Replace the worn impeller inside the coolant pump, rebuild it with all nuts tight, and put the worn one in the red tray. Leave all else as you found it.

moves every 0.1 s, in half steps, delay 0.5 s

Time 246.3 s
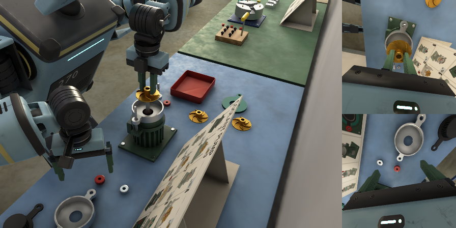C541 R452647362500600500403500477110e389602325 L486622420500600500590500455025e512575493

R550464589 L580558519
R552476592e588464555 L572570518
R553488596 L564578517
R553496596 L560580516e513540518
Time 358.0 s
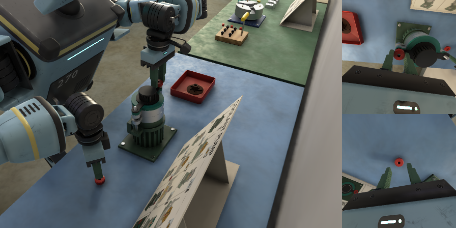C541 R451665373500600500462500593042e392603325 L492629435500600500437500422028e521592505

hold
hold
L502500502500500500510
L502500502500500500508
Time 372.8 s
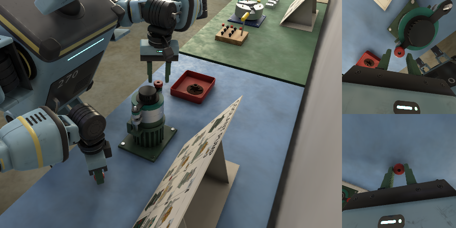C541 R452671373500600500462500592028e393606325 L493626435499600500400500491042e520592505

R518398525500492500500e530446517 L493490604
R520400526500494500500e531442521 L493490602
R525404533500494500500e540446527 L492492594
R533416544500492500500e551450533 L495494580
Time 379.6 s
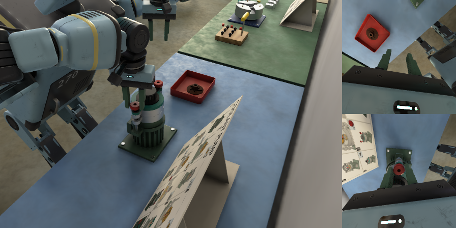C541 R477631403500600500401500516038e423564350 L490615483499600500400499491042e515589550

R502500500500392500500
R500500500500388500500
R500500500500388500500
R500500500500388502500e509524493
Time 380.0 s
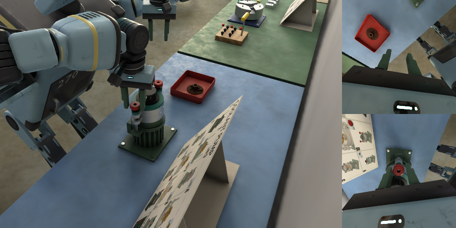C541 R477631403500600500401500514036e423564350 L490615483499600500400499491042e515589550

R500500500500388502500
R500500502500388500500
R500500500500390500500e507522495
R500500500500392500500e502508498
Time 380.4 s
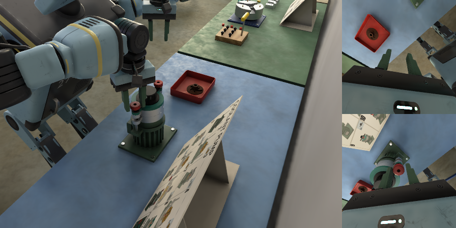C541 R477631403500600500423500436036e426574345 L490615483499600500400499491042e515589550

R502500502500390500500
R500500502500388500500e505514497
R500500500500388500500
R500498498500388500500
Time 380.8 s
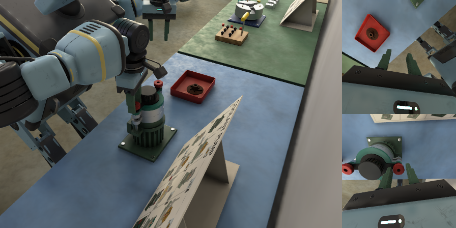C541 R477631403500600500496500400036e428579344 L490615483499600500400499490042e515589550

R500500500500388500500
R500500500500388500500e510520502
R500500500500388500500
R500500500500388502500
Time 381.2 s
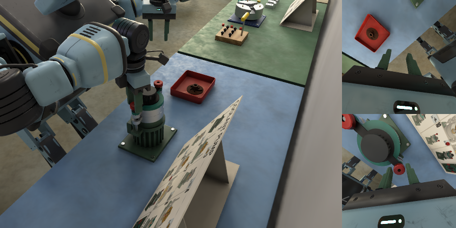C541 R477631403500600500570500429036e429582344 L490615483499600500400499491042e515589550

R500500500500388502500e508516501
R502500500500388500500
R500500500500388500500
R500500500500388500500
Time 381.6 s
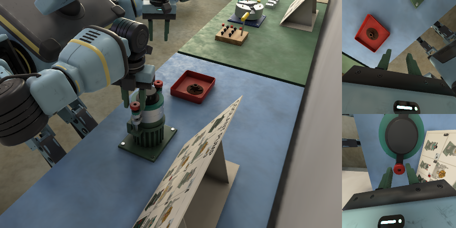C541 R477631403500600500600500494036e431586343 L490615483499600500400499491042e515589550

R500500500500388500500e506516501
R500500500500388500500
R500500502500388500500
R500500502500392500500e508516503
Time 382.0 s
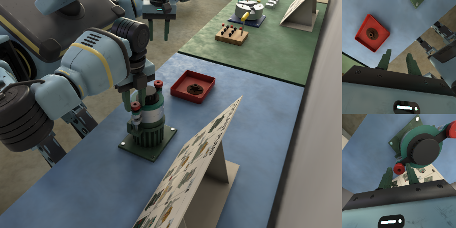C541 R477631403500600500572500570036e432590343 L490615483499600500400499491042e515589550

R500500500500428500500
hold
R500500500500496500500
hold
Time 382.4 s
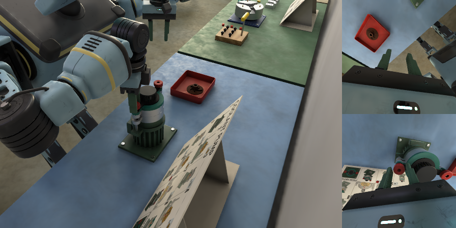C541 R477631403500600500497500600036e434595343 L490615483499600500400499491042e515589550

R500500500500500500464
hold
hold
hold
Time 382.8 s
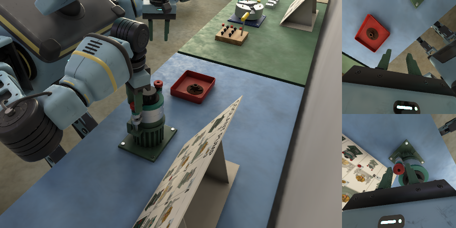C541 R477631403500600500447500585036e435597343 L490615483499600500400499491042e515589550

R500500502500506500500e498490500
R500500502500540500500e490464500
R500500500500578500500
R500500500500600500500e492474501
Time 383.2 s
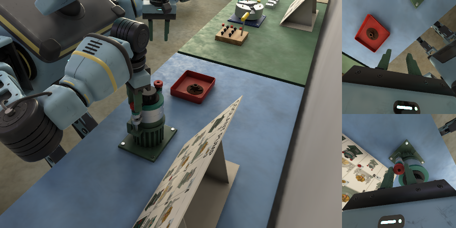C541 R477631403500600500447500585029e435597343 L490615483499600500400499491042e515589550

R500500500500604500500
R500500500500604500500
R500500500500604500500e494480501
R500500500500604500500
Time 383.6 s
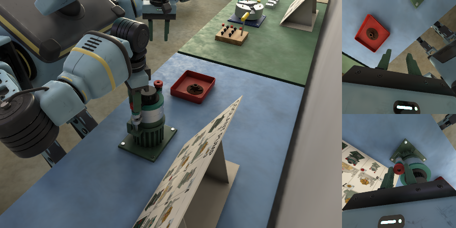C541 R477631403500600500473500596029e433592343 L490615483499600500400499491042e515589550

R500500500500606500500e495476505
R500500500500606500500
R500500500500604500500
R500500500500604500500e493476505
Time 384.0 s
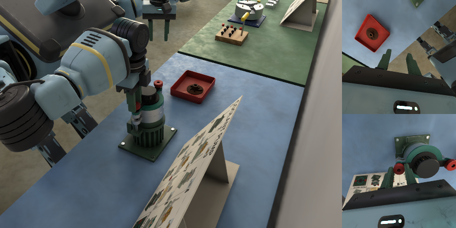C541 R477631403500600500540500592029e432590343 L490615483499600500400499490042e515589550

R500500500500604500500
R500500500500604500500
R500500500500604500500
R500500500500604500500
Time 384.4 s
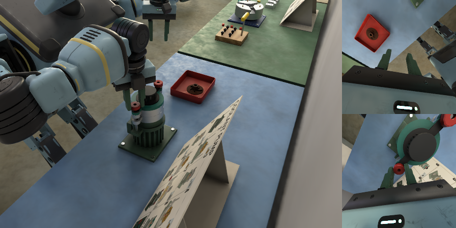C541 R477631403500600500593500537029e430585343 L490615483499600500400499491042e515589550

R500500500500604500500
R500500500500606500500
R500500500500604500500
R500500500500604500500
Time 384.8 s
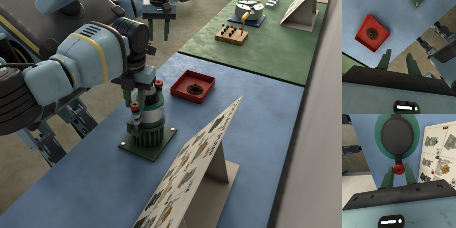C541 R477631403500600500592500462029e429581344 L490615483499600500400499490042e515589550

R500500500500604498500e490472509
R500500500500604498500
R500500500500604500500
R500500500500606500500
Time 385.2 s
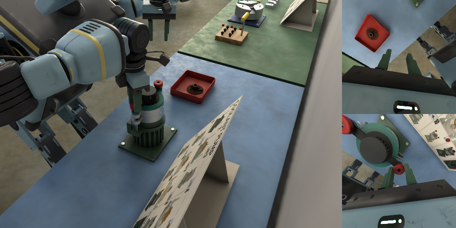C541 R477631403500600500539500408029e428577345 L490615483499600500400499491042e515589550

R500500500500604500500e490470512
R500500500500604500500
R500500500500604500500e499494504
R500500500500604500500e503508496
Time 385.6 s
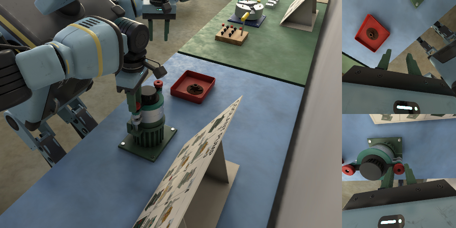C541 R477631403500600500464500407029e426572346 L490615483499600500400499491042e515589550

R500500500500600498500
R500500500500566498500
R500500500500526500500
hold
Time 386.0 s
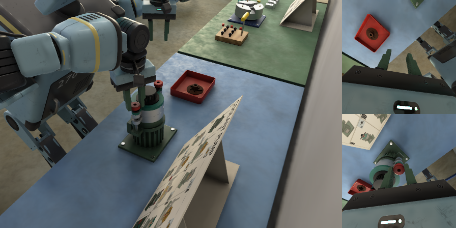C541 R477631403500600500409500459029e424566349 L490615483499600500400499491042e515589550

hold
R500500500500500500510
R500500500500500500508
hold
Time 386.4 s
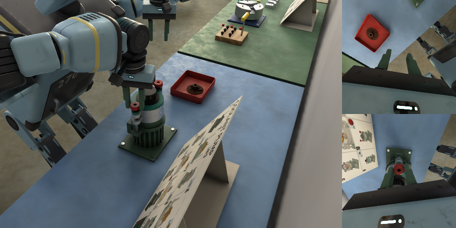C541 R477631403499600500401499516029e424566349 L490615483499600500400499491042e515589550

hold
R500500500500478500500
R500500500500436500500
R500500500500402500500
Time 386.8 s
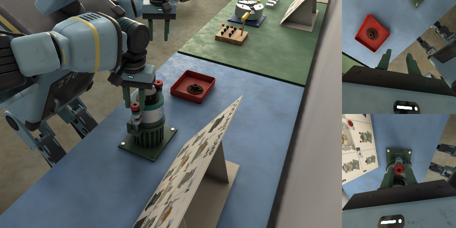C541 R477631403500600500401500516036e424566349 L490615483499600500400499491042e515589550

R502500500500390500500
R500500500500388500500e510524491
R500500500500388500500
R500502500500388500500
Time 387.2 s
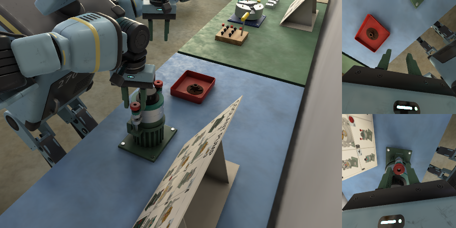C541 R477631403500600500400500504037e424566349 L490615483499600500400499491042e515589550

R500502500500388500500
R500500500500386500500e507522495
R500500500500386500500
R500500500500388500500
